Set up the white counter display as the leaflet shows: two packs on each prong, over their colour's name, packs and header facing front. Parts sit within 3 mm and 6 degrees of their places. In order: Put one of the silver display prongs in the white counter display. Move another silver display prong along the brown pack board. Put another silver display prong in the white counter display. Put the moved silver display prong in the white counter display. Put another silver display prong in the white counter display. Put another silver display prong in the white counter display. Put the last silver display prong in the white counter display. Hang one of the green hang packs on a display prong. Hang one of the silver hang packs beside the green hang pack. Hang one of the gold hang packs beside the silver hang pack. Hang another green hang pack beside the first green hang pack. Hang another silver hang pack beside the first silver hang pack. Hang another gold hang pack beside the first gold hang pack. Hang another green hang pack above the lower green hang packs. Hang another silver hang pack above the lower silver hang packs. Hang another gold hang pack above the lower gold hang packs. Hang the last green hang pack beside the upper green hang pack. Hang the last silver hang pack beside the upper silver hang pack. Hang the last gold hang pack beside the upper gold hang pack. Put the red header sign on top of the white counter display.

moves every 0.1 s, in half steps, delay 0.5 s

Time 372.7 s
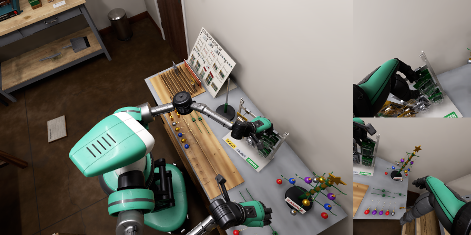C559 R537718276499600500599501512096t515488623i521606624m504606625r487607622l472604602e443695231 L577750365531595503420528446025t512484625i524444625m507445625r490458557l478459552e480732407

L499508482514490495500r500500502l500500502
L498510480514492495500r500500502
L498510483514492495500
L499512484513492496500l501501501
L498514486513494496500
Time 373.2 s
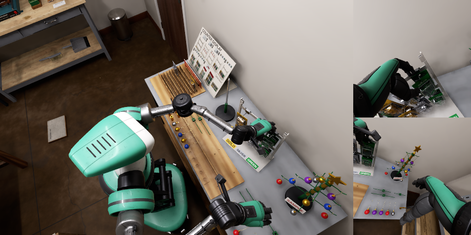C559 R537718276499600500599501512096t515488623i521606624m504606625r487607622l472604602e443695231 L577750363533594512424534445043t515483624i524424626m507424625r490460564l478460558e481731400

L497512491509496495500
L500510497507498493500
L501510501507500493500
L501510501504500493500
L504508504
